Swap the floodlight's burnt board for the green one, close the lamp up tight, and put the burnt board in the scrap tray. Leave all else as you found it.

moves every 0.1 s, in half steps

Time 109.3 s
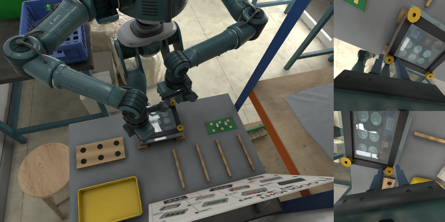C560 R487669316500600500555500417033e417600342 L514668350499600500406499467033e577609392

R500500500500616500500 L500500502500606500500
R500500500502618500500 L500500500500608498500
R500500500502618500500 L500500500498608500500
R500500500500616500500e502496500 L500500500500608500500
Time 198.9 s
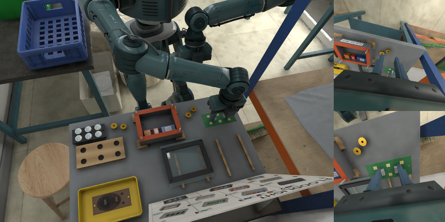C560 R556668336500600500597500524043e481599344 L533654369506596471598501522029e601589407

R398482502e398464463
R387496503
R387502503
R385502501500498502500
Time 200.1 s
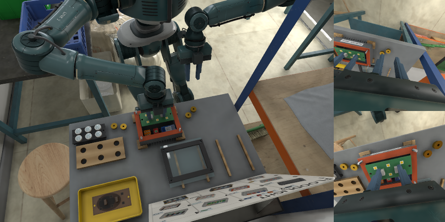C560 R499671337500600501597500525043e427594339 L533654369506596471598501522029e601588407

hold
hold
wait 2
R500502500
R500504500
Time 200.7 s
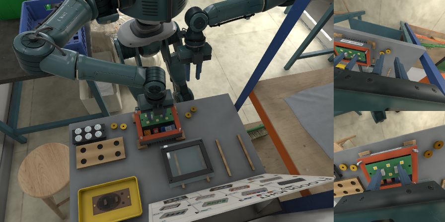C560 R499671337500600501597500525043e427594339 L533654369506596471598501522029e601588407

R500508498
R500510498
R500514500
R500518500
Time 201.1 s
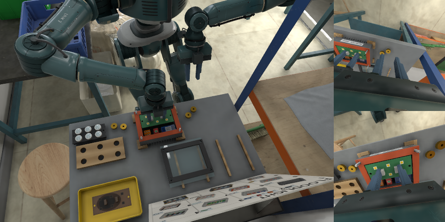C560 R499674337500600501597500525043e427596339 L533654369506596471598501522029e601588407

R500518500
R500516500
R500516500
R500518500
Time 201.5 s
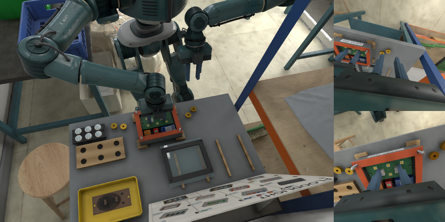C560 R499678337500600501597500525043e428597339 L533654369506596471598501522029e601588407

R500518500
R500518500
R500512500
R500506500
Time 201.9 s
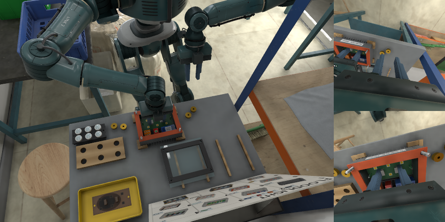C560 R499681337500600501597500525043e428599339 L533654369506596471598501522029e601588407

hold
R500502500498500500500
hold
hold
R500502500500500500515
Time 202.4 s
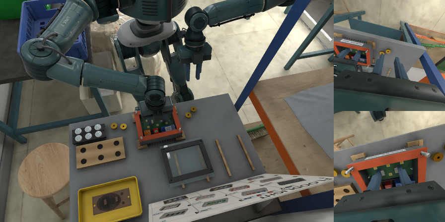C560 R499681337500600500597500525043e428599339 L533654369506596471598501522029e601588407

R500502500500500500514
hold
hold
R500500498 L501500498
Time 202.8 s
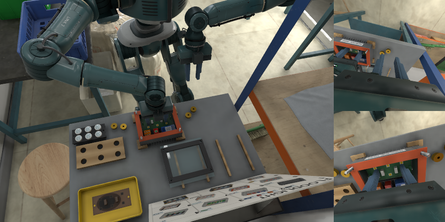C560 R499681337500600500597500525057e428599339 L533654369506596471598501522029e601588407

R500494500 L501500485
R500484500 L502502467
R498464499 L503506437499500504500
R491448498500500500540 L504508413499500506500
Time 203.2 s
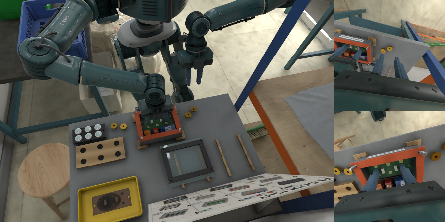C560 R499677337500600500597500525057e427598339 L533654362505596471598502522029e599590406

R474440496500500500540 L505508400498500507500
R455442492500500500540 L508508395498500507500
R429460486500500500535 L511510392498500507500
R407482481e413498540 L516514395498500507500
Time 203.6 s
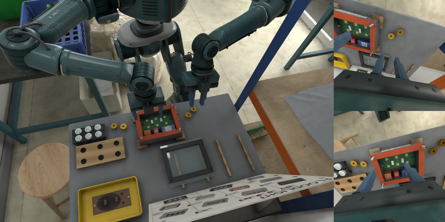C560 R492666336500600500597500525079e416594343 L535656342500596471597506522029e594595401

R394496478e409506549 L520516396498500507500
R392500479e411514557 L524516395496500507500
R392502479e413516564 L526518397496500507500
R390500477 L525522401498500507500
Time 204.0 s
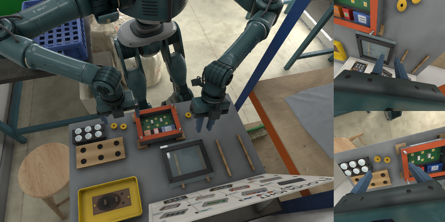C560 R466665330501600500597499525101e396596356 L540660316495595470597513522029e585601395

R390500477 L521532415498500507500
R392502479 L515546433497500505500
R403512480 L510546456497500505500
R420522484 L504534481497500503500
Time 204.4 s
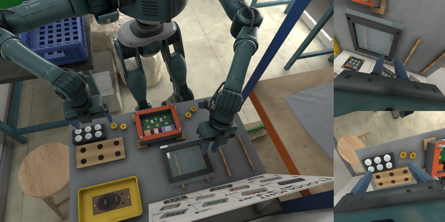C560 R445665326501600500597499525101e382601371 L543668302491595469596516522029e571609390

R448526490 L502518493
R474526494
R489516497 L500500498
hold
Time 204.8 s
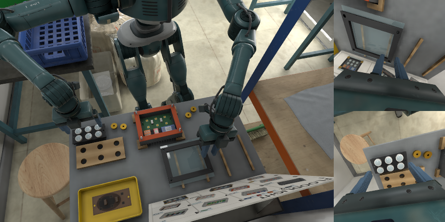C560 R435671324500600500597500525101e380603374 L544671301490594468596518522029e571611390

hold
R502500501
hold
hold
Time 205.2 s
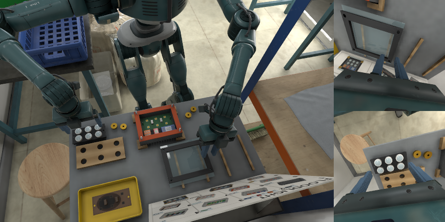C560 R435671324500600500597500525101e380603374 L543671301490594468596518522029e571611390

hold
R500508500
R502516500
R502526500
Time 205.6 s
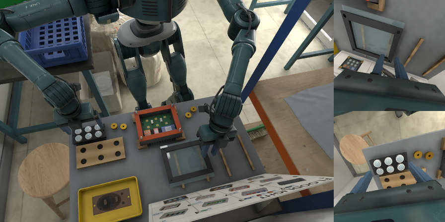C560 R436673324500600500597500525101e380603374 L543671301490594468596518522029e571611390

R502534500
R500534500
R500528500
R500516500
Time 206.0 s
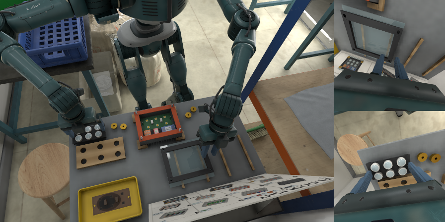C560 R436680325500600500597500525101e381603372 L543671301490594468596518522029e571610390

R500508498
hold
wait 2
R500500500500500500496
hold
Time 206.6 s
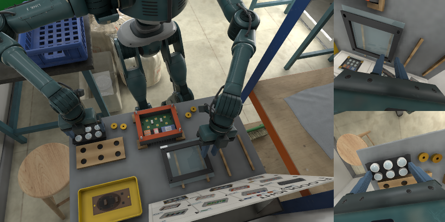C560 R436681324500600500597500525101e382603372 L543671301490594468596518522029e571611390

R500500500500500500496
R500500500500500500496
hold
R500500500500500500496
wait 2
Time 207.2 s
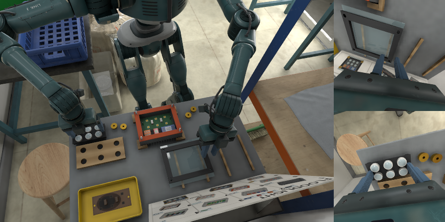C560 R436681324500600500597500525093e382603372 L543671301490594468596518522029e571611390

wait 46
R500492502
R502480501
R509454502
R517432504
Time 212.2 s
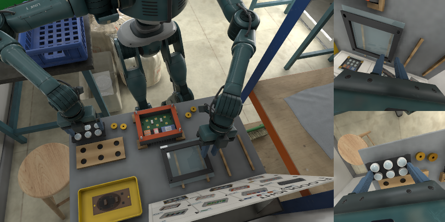C560 R436676325500600500597500525093e381603373 L543671301490594468596518522029e571611390

R532424507
R550430511
R573454513e531478459
R594478516e546470442
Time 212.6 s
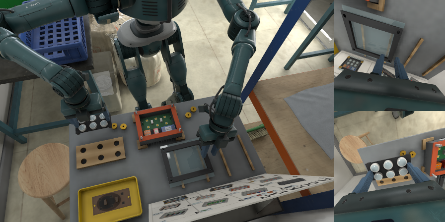C560 R447661327500600500597500525093e384600368 L543671301490594468596518522029e571610390

R606492520e562470432
R608498521e570474432
R608500521e573474437
R608500521500500498506
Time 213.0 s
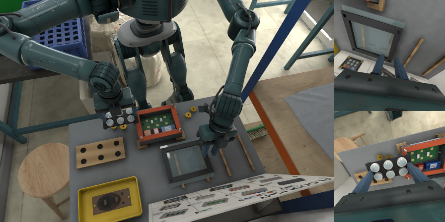C560 R471661331499600500597501525093e400594353 L543671301490594468596518522029e571610390

R608500521
R606502522
R593510519
R571516514
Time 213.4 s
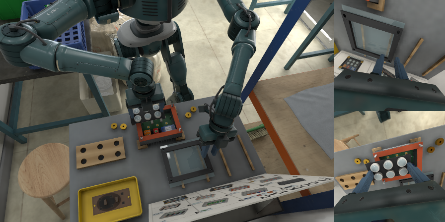C560 R491661335500600500597500525093e420591342 L543671301490594468596518522029e571611390

R543518506
R519516502e519502493
R504510501e506496499
hold
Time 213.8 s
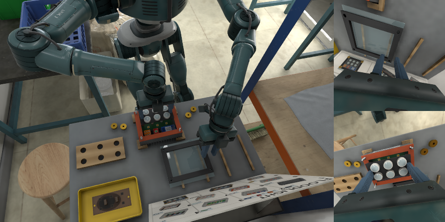C560 R499665337500600500597500525093e426592340 L543671301490594468596518522029e571610390

hold
hold
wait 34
R500502500
R502506500
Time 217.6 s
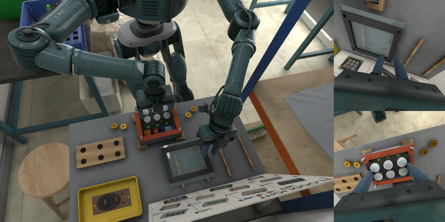C560 R499665337500600500597500525093e426592340 L543671301490594468596518522029e571610390

R502512500
R502516500
R500518500
R500520500
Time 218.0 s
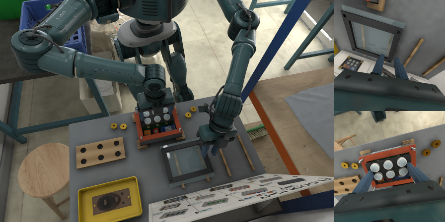C560 R499669337500600500597500525093e426593340 L543671301490594468596518522029e571610390

R500518500
R500516500
R500516500
R500518500
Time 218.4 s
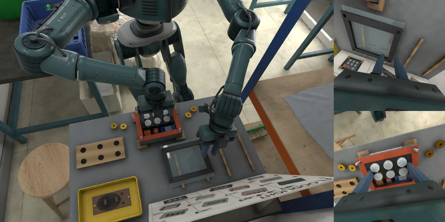C560 R499673337500600500597500525093e427595339 L543671301490594468596518522029e571610390

R500518500
R500516500
R500512500
R500508500
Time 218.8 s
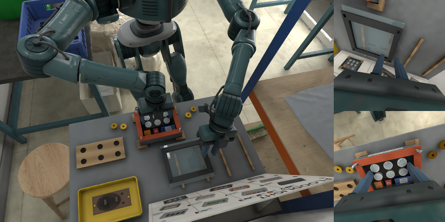C560 R499676337500600500597500525093e428597339 L543671301490594468596518522029e571610390

hold
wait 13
R500500500500500500514
R500500500500500500508
hold
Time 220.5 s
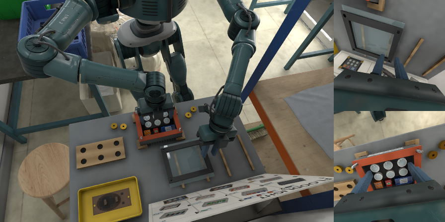C560 R499676337500600500597500525102e428597339 L543671301490594468596518522029e571610390

hold
R500498500
R500492500
R501480498
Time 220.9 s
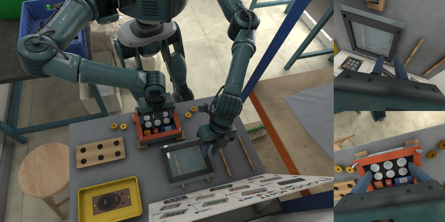C560 R499675337500600500597500525101e427597339 L543671301490594468596518522029e571610390

R502460491501500498500
R505446478501500496460
R511450452502500493460
R518464428502500493460
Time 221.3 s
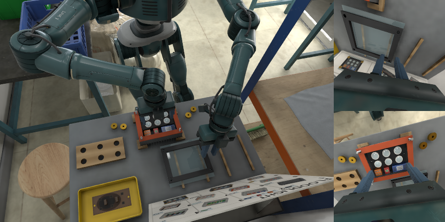C560 R501665329504600501597496525085e426593340 L543671301490594468596518522029e571610390

R523482408502500491460e521498495
R525494397504500491460e531504492
R526500393502500489460
R525508397502500489466
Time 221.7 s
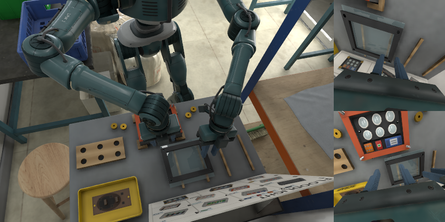C560 R506663309510599503596489525053e432595338 L543671301490594468596518522029e571611390

R521526415502500489500
R516542437500500492500
R509544461499500494500
R506536482499500496500
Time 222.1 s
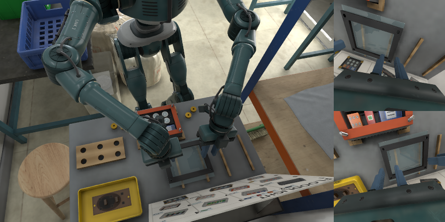C560 R509671294516599505595483525028e441602337 L543671301490594468596518522029e571611390

R503520495
hold
hold
hold
hold
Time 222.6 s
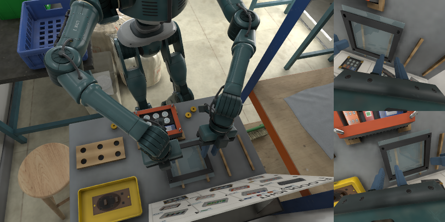C560 R510673294517599504595483525028e441603337 L543671301490594468596518522029e571611390

R500506500 L500506500
R500514500 L500514500
R500524500 L500524502
R498530500 L500530502500498500500
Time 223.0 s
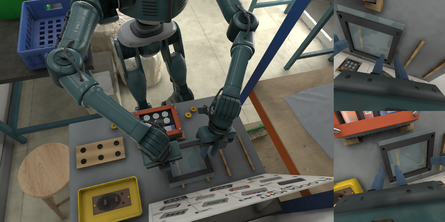C560 R510677294517599504595483525028e442604337 L543675301490594468596518522029e570612390

R498530500 L500532502
R500528500 L500528500
R500522500 L500522500
R500516500 L500516500
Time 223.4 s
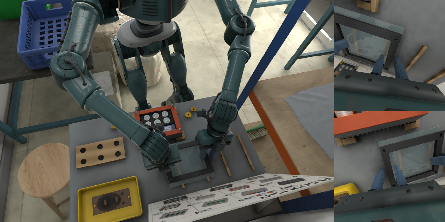C560 R509682294517598504595483525028e442607337 L543680301490594468596518523029e569615390

R500510500 L500510500
R500506500
hold
R500502500500500500495 L500502500500500500495
hold
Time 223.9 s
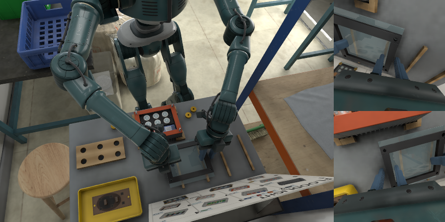C560 R509683294517598504595483525028e443608337 L543681301490594467596518523029e568616390

L502502500500500500495
R498502499500500500495 L502504500500500500495
L502504500500500500495
R500504500500500500495 L500504500502500500495
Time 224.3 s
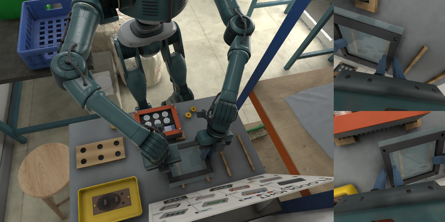C560 R509683294517598504595482525019e443608337 L544681301490594467596518522018e569616390

hold
hold
R500504500500500502505 L500504500500500500495
hold
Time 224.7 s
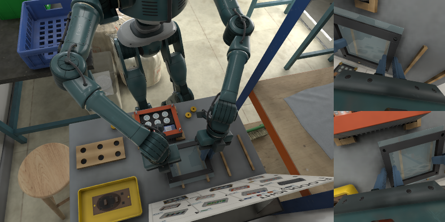C560 R509683294517599504595483525018e443608337 L543681301490594468596518522018e568616390

hold
hold
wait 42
R500494500 L500494500
R500480500 L500480500
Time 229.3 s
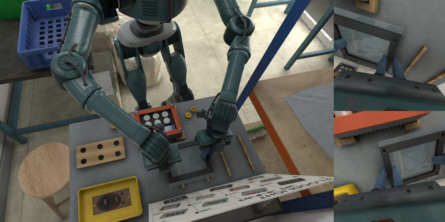C560 R509682294516599504595483525018e443608337 L543680301491594468596517522018e568616390

R498452500 L500450500
R495432505 L497430505
R485430516 L485426516
R473442531e449462508 L473440531
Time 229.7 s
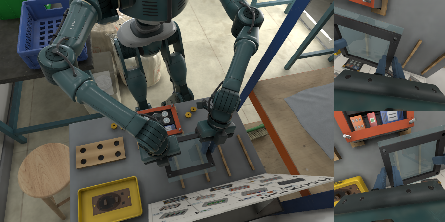C560 R507668297516599504596483524018e438602337 L541667303491594468596517522018e573608391

R454464548e429470513 L454464548
R439486564e413480521 L441484564
R435498571 L434496569
R435500571 L435500571
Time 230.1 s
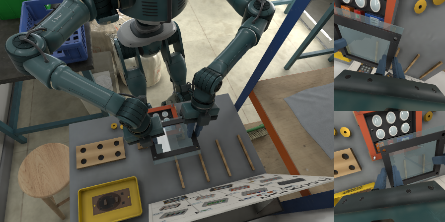C560 R494665311517599503596483524018e421597341 L529663318491594468596517522018e581604393

R442500566 L441500564
R452502555 L451502553
R471504534 L469502532
R487504515 L485502514
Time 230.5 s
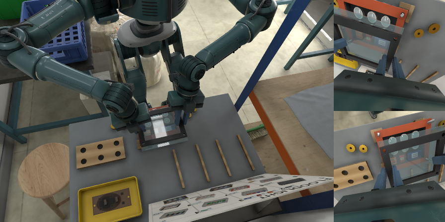C560 R486665320517599504595483524018e408597347 L520664327491594468596517522018e582602393

R495504505 L493502506
R497502503 L496502501
L498500500499500502500
hold
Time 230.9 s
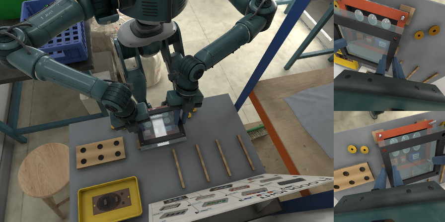C560 R485666321516599504596483524018e407597347 L519664328491594468596517522018e582602393

hold
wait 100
R499500506 L497500505
R497500513 L497500513
R496500526 L494500524
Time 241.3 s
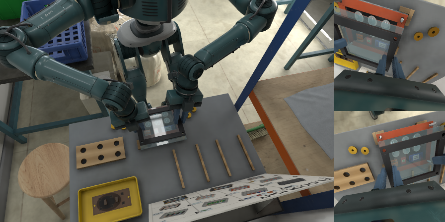C560 R485666322516599504596483524018e407598348 L519664329491594468596517522018e582602394

R493500532 L491500531499500502500
R493502531 L493502529
R495506522 L495506520
R499510513 L497510511
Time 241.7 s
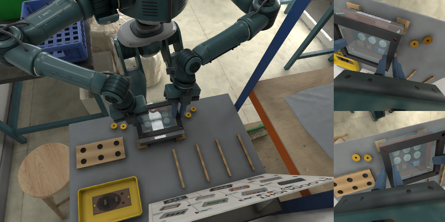C560 R483667328516599504596483524018e404598350 L518665335490594468596518522018e584602395

R499512504 L499512504
R500512502 L498512500
R500510500 L500510500
R500508500 L500506500
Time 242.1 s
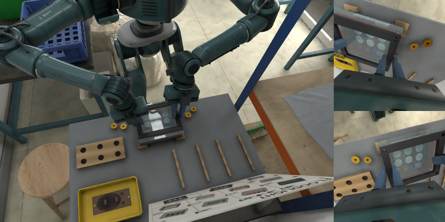C560 R483669329516599504596483524018e404599349 L518668336490594468596517522018e584603395

R500506502 L500504500
hold
hold
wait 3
R500502500 L500502498
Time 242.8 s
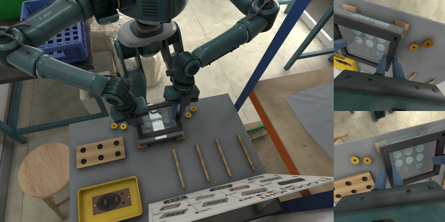C560 R483670329516599504596483524018e404599349 L518668336490594468596517522018e584603395

R500506500 L500506498
R500510500 L500510500
R500512500 L500512500
R500510500e500496500 L500510500
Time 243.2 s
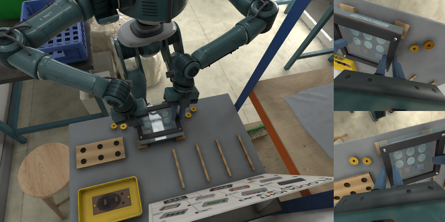C560 R483672329516599504595483524018e404600349 L518671336490594468596518522018e584604395

R500508500 L500508500
hold
hold
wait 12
R500502502500500498515 L500500500500500502490
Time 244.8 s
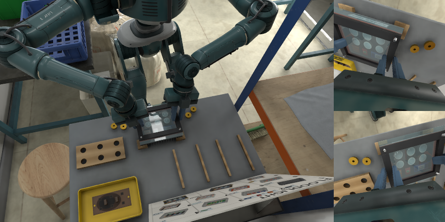C560 R483673329516599504596483524018e405599349 L518671336490594467596518522018e584605395

R500502502500500498510
R502500500 L498500500
hold
L498502500500502500515
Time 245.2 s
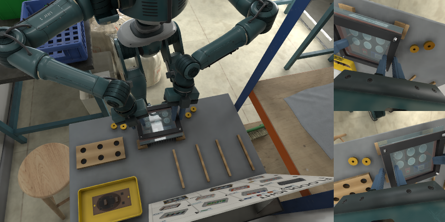C560 R483673329517598504595482524028e404599349 L518671336490594468596518522017e584605395

R500500500 L498502500500502500512
L500500498500500500500
hold
hold
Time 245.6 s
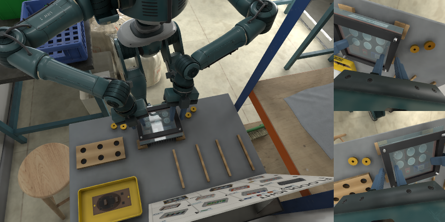C560 R483673329517598504595482524028e404599349 L517671336490594468596517522029e584605395

R500494500 L500494500
R500488500500502502500 L500488500
R496474501500514502500 L505474503502486500500
R490460500500530502516 L510462506504466499515
